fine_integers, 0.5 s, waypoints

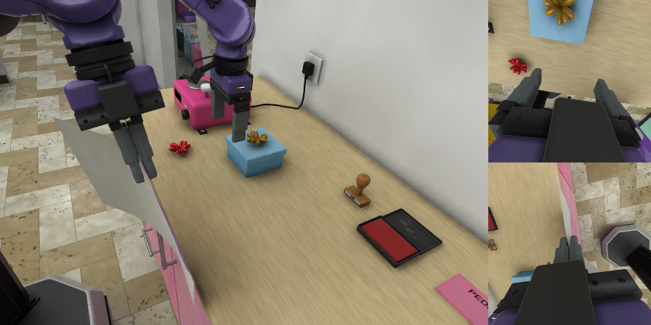R 554 18 256, 31 -13 -94, -70 -70 -14, 6. L 564 323 162, 0 0 -100, 71 -70 0, 94. Camera 759 -252 517, -20 77 -60, 95 30 7
55390,1791,25599,-28431,12150,-5294,550,56382,32302,16167,-28945,-12146,59,9400

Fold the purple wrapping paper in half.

55391,1787,25601,-28434,12149,-5294,49,56381,32287,16169,-28944,-12146,59,9400
